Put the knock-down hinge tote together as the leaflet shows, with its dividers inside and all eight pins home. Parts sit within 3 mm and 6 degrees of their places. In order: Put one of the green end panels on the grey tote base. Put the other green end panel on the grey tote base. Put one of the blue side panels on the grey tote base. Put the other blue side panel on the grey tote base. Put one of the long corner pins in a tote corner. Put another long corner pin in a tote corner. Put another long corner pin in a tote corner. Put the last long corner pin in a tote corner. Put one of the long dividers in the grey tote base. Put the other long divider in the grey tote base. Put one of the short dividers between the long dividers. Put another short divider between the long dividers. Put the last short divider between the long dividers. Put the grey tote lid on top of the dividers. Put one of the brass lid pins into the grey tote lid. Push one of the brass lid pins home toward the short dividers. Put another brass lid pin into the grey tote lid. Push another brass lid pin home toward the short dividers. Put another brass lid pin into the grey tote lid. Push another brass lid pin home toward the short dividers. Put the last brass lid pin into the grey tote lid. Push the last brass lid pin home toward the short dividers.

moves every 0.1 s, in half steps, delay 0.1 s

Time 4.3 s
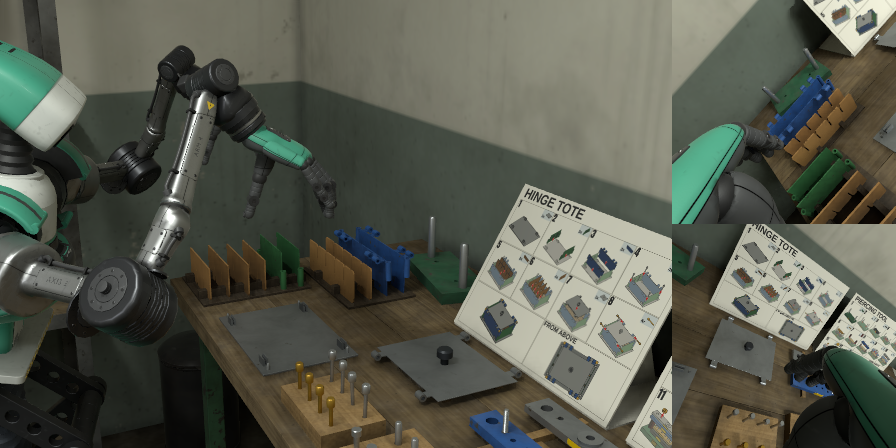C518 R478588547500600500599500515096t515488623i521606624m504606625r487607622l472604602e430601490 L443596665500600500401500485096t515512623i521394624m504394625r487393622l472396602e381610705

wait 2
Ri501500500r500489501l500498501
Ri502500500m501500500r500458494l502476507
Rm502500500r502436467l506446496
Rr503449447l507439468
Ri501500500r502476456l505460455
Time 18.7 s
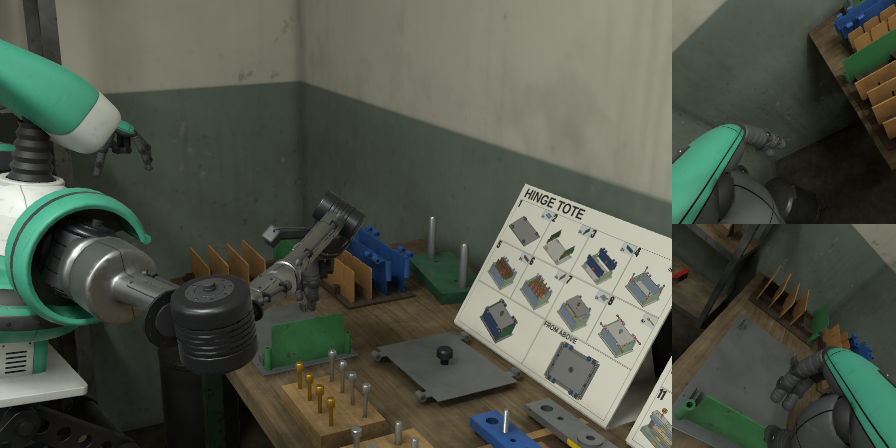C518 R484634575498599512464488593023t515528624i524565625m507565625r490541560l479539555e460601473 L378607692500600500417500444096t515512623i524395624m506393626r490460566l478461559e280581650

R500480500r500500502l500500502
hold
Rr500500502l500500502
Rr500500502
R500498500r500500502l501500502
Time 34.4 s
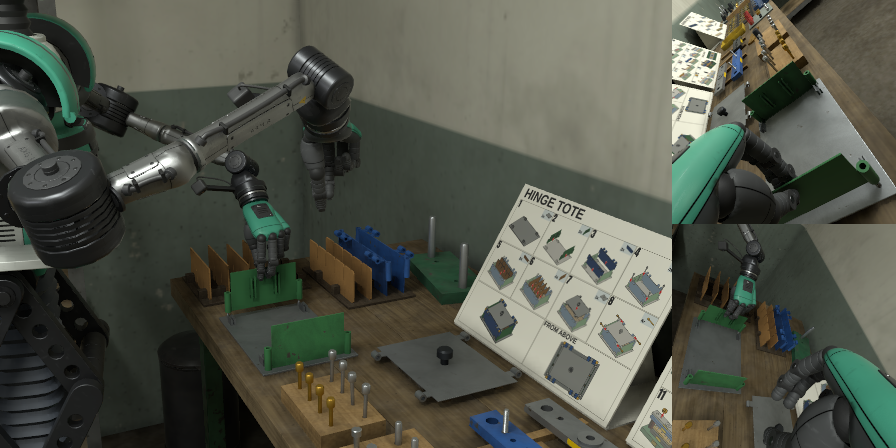C518 R491577528503599512506488599025t515527624i524567625m506567626r490541566l479539559e428558450 L460644626504600495452507587000t516460624i523448626m507447624r490457556l478458551e376573684

L498518501
L500516500
L500508500
hold
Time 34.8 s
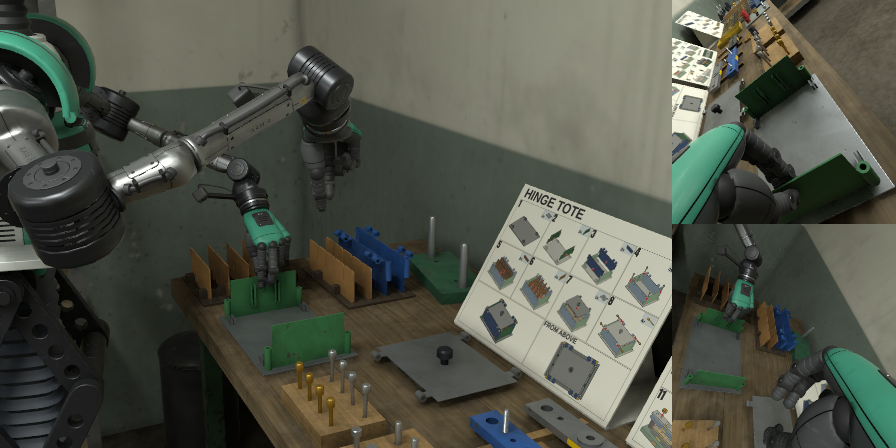C518 R491577528503599512506488599025t515527624i524567625m506567626r490541566l479539559e428558450 L460648626503600494452507588000t516460624i523448626m507447624r490457556l478458551e377575683

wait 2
Lt502492497i499505498m499503499
Lt499500500i500501500m500501500
L500498500t500501500i500499500m500499500
L500492500t500501500i500498500m500498500
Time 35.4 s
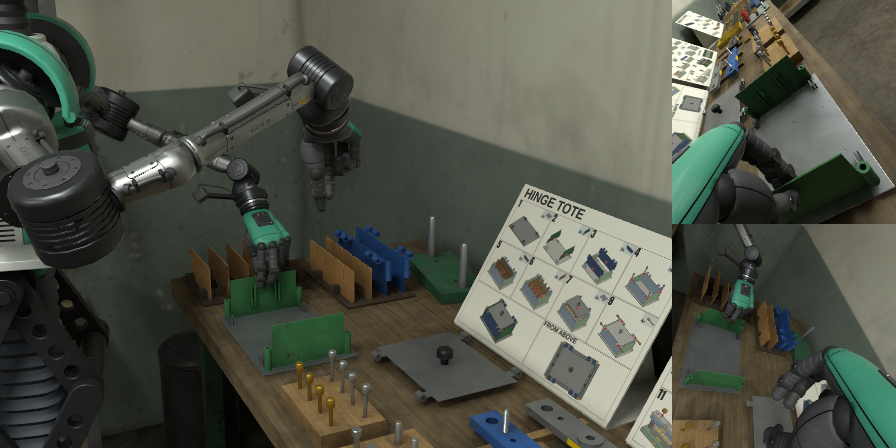C518 R491577528503599512506488599025t515527624i524567625m506567626r490541566l479539559e428558450 L460648626504600495452506588000t515461624i523448626m507446625r490457556l478458551e376575683

L500470500t501501500i500497500m500497500
L502444501500498500500t501499500i500501500m500500499
L510426508500492500500t500504500i499495500m500495500r500500501l500500501
L523422517500484500500t500511500i500487500m500490501r500501502l500502504
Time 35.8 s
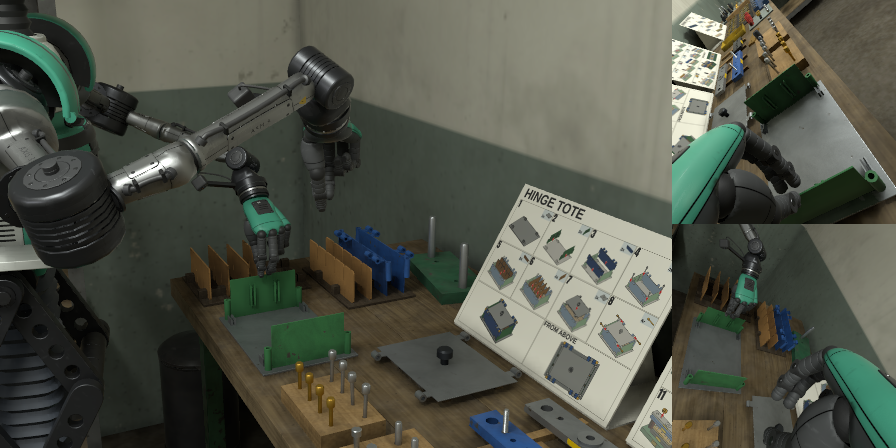C518 R491577528503599512506488599025t515527624i524567625m506567626r490541566l479539559e428558450 L460640626504600495451506587002t516462624i523446626m507444624r490457556l478458551e376573684

L532448529501474502500i500485500m500489501r500502506l500501503
L541476537500466500500t500508500i501491500r500501504l500501504
L546494540500462500500e507492502
L546498540500462500500r500500502l501502504
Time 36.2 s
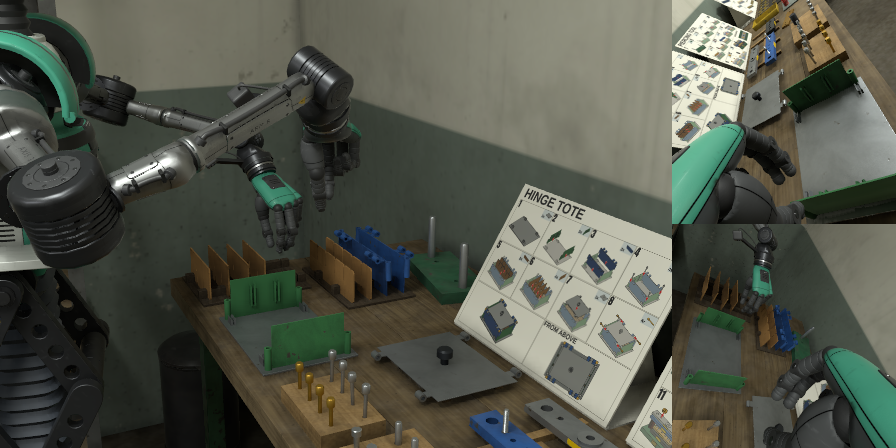C518 R491577528503599512506488599025t515527624i524567625m506567626r490541566l479539559e428558450 L467630632505600496434506575025t515473624i523433626m507433625r490459561l478459555e375569686

L546500540500462500500
L545500538500464500500r500500502l501501503
L546500540502464499500r500500502
L546500540502462499500r500500502
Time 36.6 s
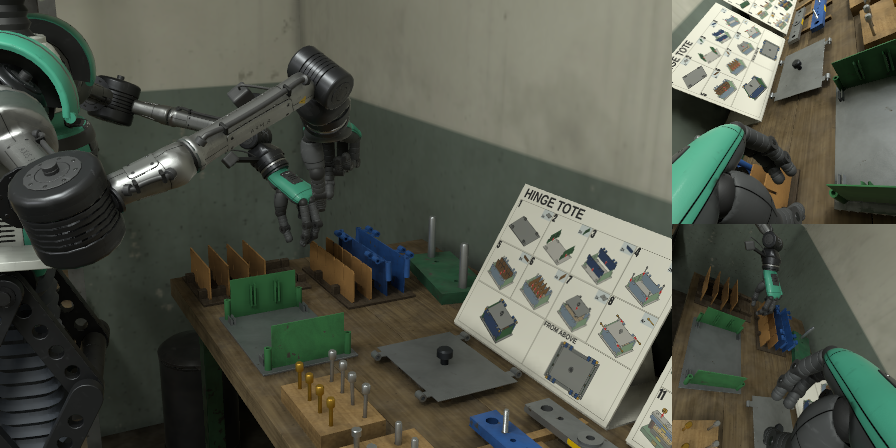C518 R491577528503599512506488599025t515527624i524567625m506567626r490541566l479539559e428558450 L477630641505600497416506554026t516474624i524433626m507433625r490459563l479461559e378569686

L546500540500462500500r500500502
L546500540500462500500
L546500540502462499500r500501501
L546500540502464499500
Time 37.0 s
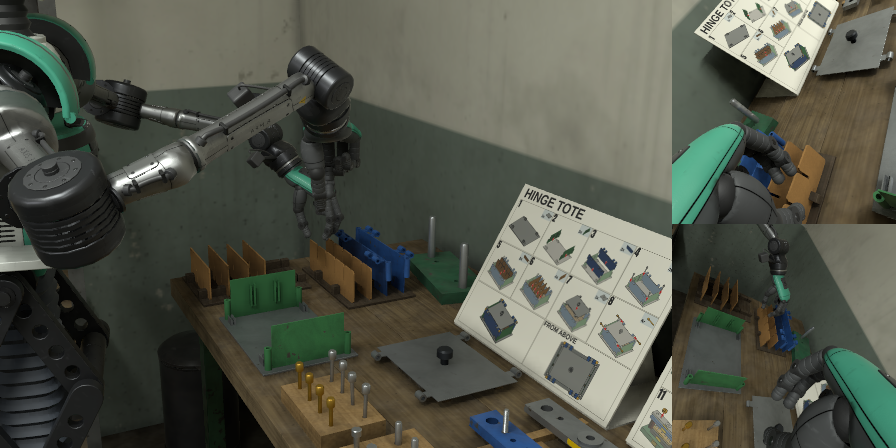C518 R491577528503599512506488599025t515527624i524567625m506567626r490541566l479539559e428558450 L487631650505600498404505529026t515474624i524433626m507433625r490459565l479461559e382571684

L545500538502464499500
L545500538502462499500
L545500538502462499500
L546502540500464500500
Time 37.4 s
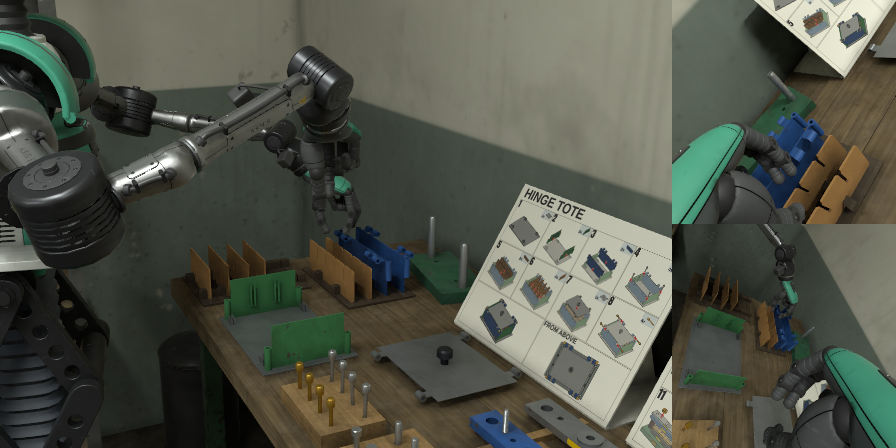C518 R491577528503599512506488599025t515527624i524567625m506567626r490541566l479539559e428558450 L497631658505600500400505501026t515474624i524433626m507433625r490460566l479461559e388574681

L543506538500464500500
L542512535502462499500
L537520530502464499500
L531526525502468499500
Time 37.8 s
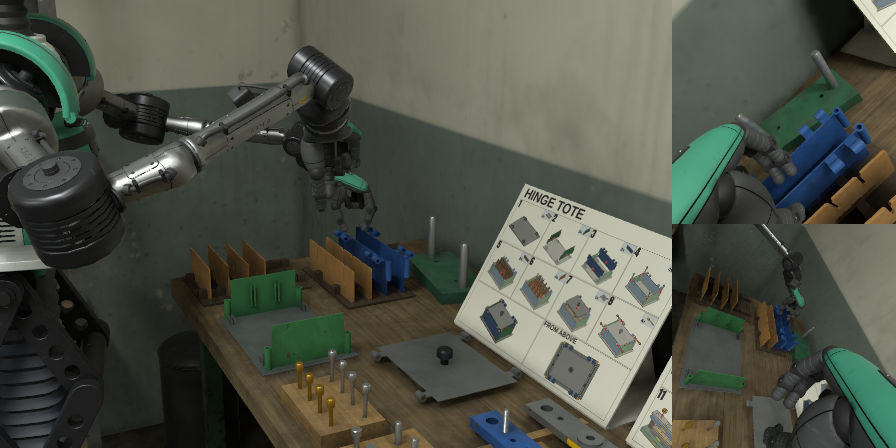C518 R491577528503599512506488599025t515527624i524567625m506567626r490541566l479539559e428558450 L506633666504600501404504474026t515474624i524433626m507433625r490460566l479461559e396577676

L521530517502476499500
L511528510502484499500e518504483
L503518505
hold
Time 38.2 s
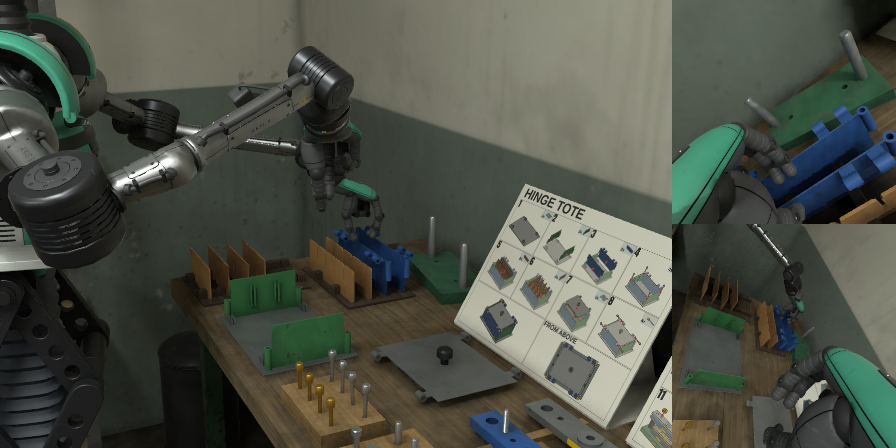C518 R492577528503599512506488599025t515527624i524567625m506567626r490541566l479539559e428558450 L510639670504600502409504459026t515474624i524433626m507433625r490460566l479461559e401579670

hold
L499498498500500500500
hold
L502502499
L502518499
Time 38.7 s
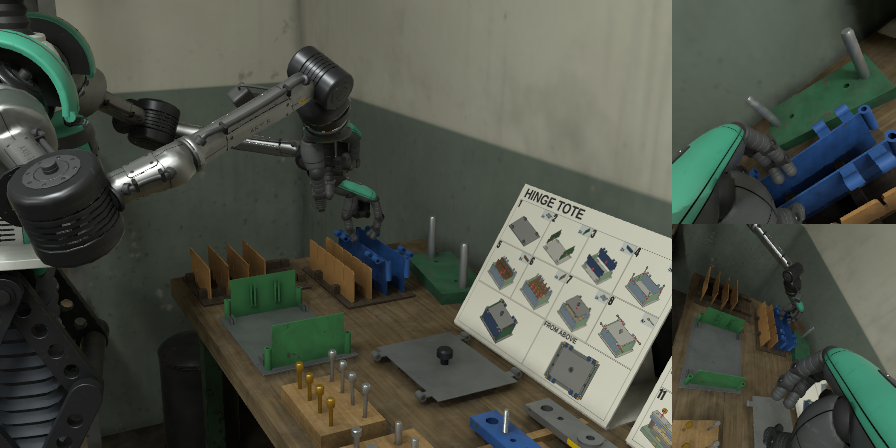C518 R491577528503599512506488599025t515527624i524567625m506567626r490541566l479539559e428558450 L510639670504600502409505459026t515474624i524433626m507433625r490460566l479461559e402579670

L500536500
L500542500
L501536502t500497500i500505499m499502500
L500520500t500495500i500507499m499505500
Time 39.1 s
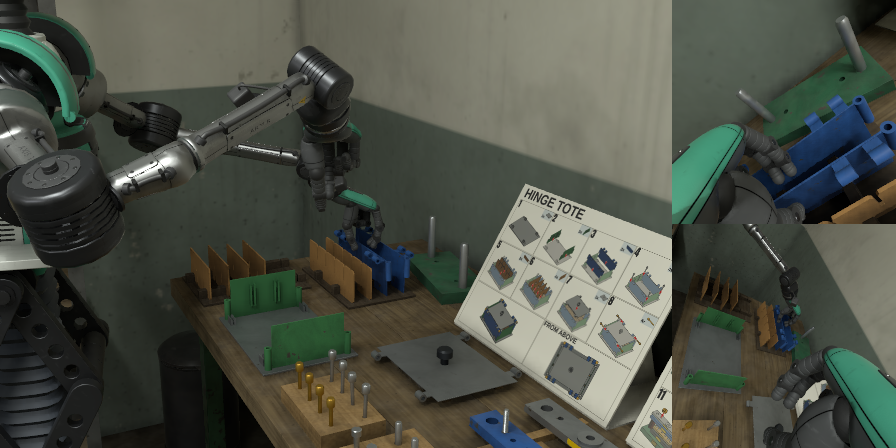C518 R491577528503599512506488599025t515527624i524567625m506567626r490541566l479539559e428558450 L511645670504600502409504459026t515474624i524433626m507433625r490460566l479461559e403581668

L498508501
Lt499496500i500505500m500505500
Lt499496500i500504500m500505500
Lt500496500i500504500m500505500
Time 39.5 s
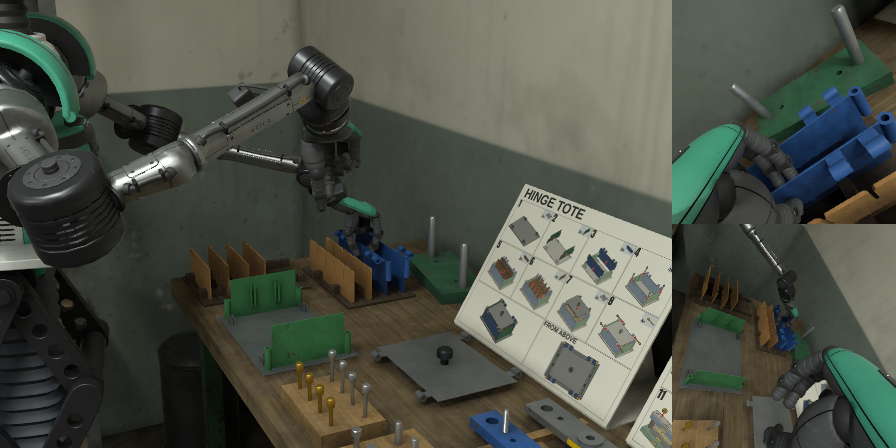C518 R491577528503599512506488599025t515527624i524567625m506567626r490541566l479539559e428558450 L511648670504600502409505459015t515469624i524440625m506438625r490460566l479461559e403582667

Lt500496500i500505500m500505500
Lt500496500i500504500m500505500
Lt500496500i500505500m500505500
Lt500495500m500505500
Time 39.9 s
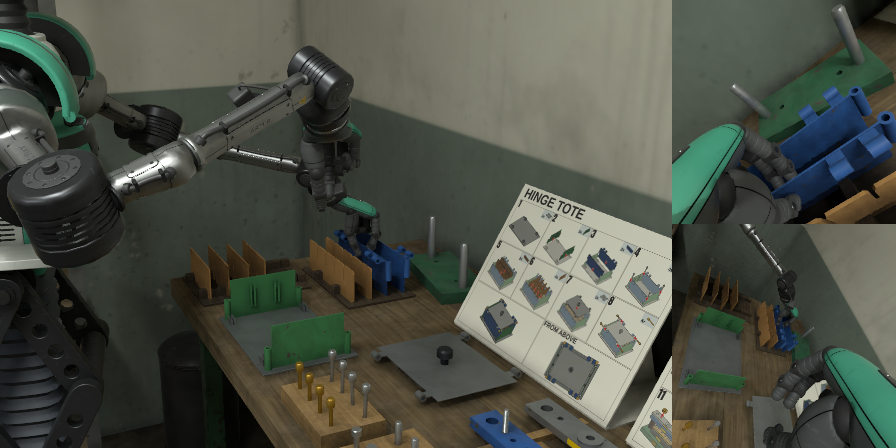C518 R491577528503599512506488599025t515527624i524567625m506567626r490541566l479539559e428558450 L511648670504600502409505459005t515464624i524445625m506444625r490460566l479461559e403582667

Lt500495500i499500500m500502500
L499500498t500497500i499499500m500500499
Lt501494498i499505499m500504498
Lt501488495i499509497m500508496r500500497l500500498
